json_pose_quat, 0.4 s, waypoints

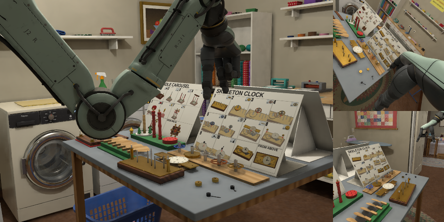R 496 -322 321, 1 -1 -100, 100 0 1, 81, tips 20 -13 147, 20 121 150, 8 53 90, -13 48 80. Base. Camera -337 -643 415, 86 49 -16, 49 -87 -3
{"arm": {"position": [0.496, -0.322, 0.321], "rotation": [0.005, 0.707, 0.707, 0.001], "gripper": 0.081, "thumb": [0.020, -0.013, 0.147], "index": [0.020, 0.121, 0.150], "middle": [0.008, 0.053, 0.090], "ring": [-0.013, 0.048, 0.080]}, "base": [0.000, 0.000, 0.000]}

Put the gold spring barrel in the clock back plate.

{"arm": {"position": [0.498, -0.321, 0.320], "rotation": [0.004, 0.707, 0.707, -0.001], "thumb": [0.019, -0.013, 0.148], "index": [0.020, 0.125, 0.148], "middle": [0.008, 0.053, 0.089], "ring": [-0.014, 0.049, 0.081]}, "base": [0.087, 0.000, 0.001]}
